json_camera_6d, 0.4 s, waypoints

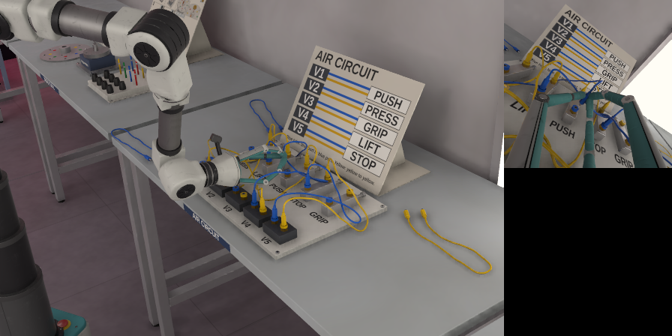R 76 -26 1722, 84 -19 50, 54 31 -79, 4, tips 0 -12 198, 6 4 198, -2 5 197. Base. Camera 902, -7 -88 -48
{"arm": {"position": [0.076, -0.026, 1.722], "rotation": [0.004, -0.933, -0.360, 0.535, 0.306, -0.787], "gripper": 0.004, "thumb": [0.000, -0.012, 0.198], "index": [0.006, 0.004, 0.198], "middle": [-0.002, 0.005, 0.197]}, "base": [0.000, 0.000, 0.000]}

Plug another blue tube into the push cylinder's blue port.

{"arm": {"position": [0.068, -0.024, 1.717], "rotation": [0.004, -0.933, -0.360, 0.535, 0.306, -0.787], "gripper": 0.015, "thumb": [0.000, 0.007, 0.191], "index": [-0.014, -0.009, 0.188], "middle": [0.016, -0.010, 0.187]}, "base": [0.000, 0.000, 0.000]}
